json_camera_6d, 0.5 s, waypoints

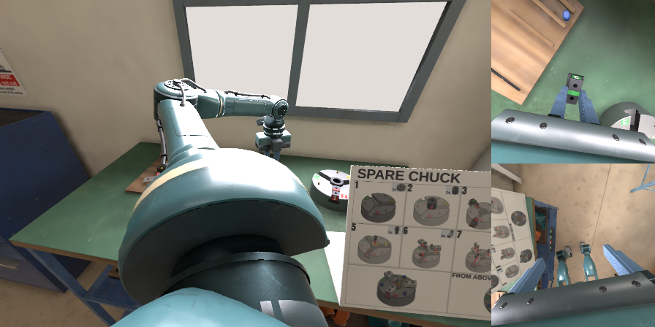R 451 175 19, 0 83 56, 18 55 -82, 110. L 92 2 712, 1 83 56, 97 -13 18, 22. Base. Head 80 34. Camera 488, 0 -83 -56
{"right": {"position": [0.451, 0.175, 0.019], "rotation": [0.984, -0.100, 0.148, 0.179, 0.548, -0.817], "gripper": 0.110}, "left": {"position": [0.092, 0.002, 0.712], "rotation": [-0.223, -0.543, 0.810, 0.975, -0.130, 0.181], "gripper": 0.022}, "base": [0.000, 0.000, 0.000], "head": [1.391, 0.590]}

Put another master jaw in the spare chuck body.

{"right": {"position": [0.451, 0.175, 0.019], "rotation": [0.984, -0.100, 0.148, 0.179, 0.548, -0.817], "gripper": 0.110}, "left": {"position": [0.244, 0.001, 0.745], "rotation": [-0.583, -0.451, 0.676, 0.813, -0.332, 0.479], "gripper": 0.013}, "base": [0.000, 0.000, 0.000], "head": [1.389, 0.590]}
